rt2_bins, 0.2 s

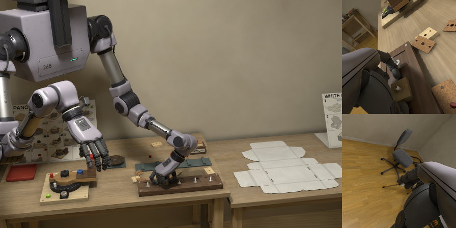R 488 -203 1243, 0 0 -100, 100 0 0, 96, tips 15 -12 123, 26 105 124, 5 106 125, -16 106 122, -40 102 103. L 345 269 863, -1 0 -100, 54 84 0, 29, tips 15 -16 109, 23 -74 109, 5 -45 63, -12 -43 56, -28 -40 51. Base. Camera 1451 -933 1879, -61 69 -38, 76 65 -2

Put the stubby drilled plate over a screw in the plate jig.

0 128 128 128 128 128 128 0 128 128 128 128 128 128 128 128 128 128 128 128 128 128 128 128 129 133 128 128 128 178 128 128 128 128 128 128 128 128 128 128 128 128 128 128 128 128 128 128
